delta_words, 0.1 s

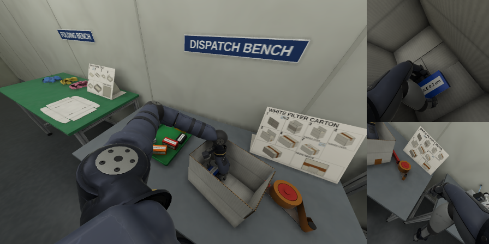R 486 284 -212, 0 100 0, 39 0 92, 96, tips 15 -12 123, 21 105 124, 4 107 125, -12 106 121, -28 104 102. L 155 618 332, -31 93 19, -61 -34 71, 48, tips 15 -15 124, 21 -78 126, 4 -78 125, -13 -77 122, -28 -74 109. Base. Head 53 39. Camera 1413, 0 63 77, 100 0 0

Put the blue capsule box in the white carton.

R right 0t500500500i500500500m500500500r500500500l500500500 L open 11t500506500i500495500m500495500r500493500l501491500 B500500500 E500500
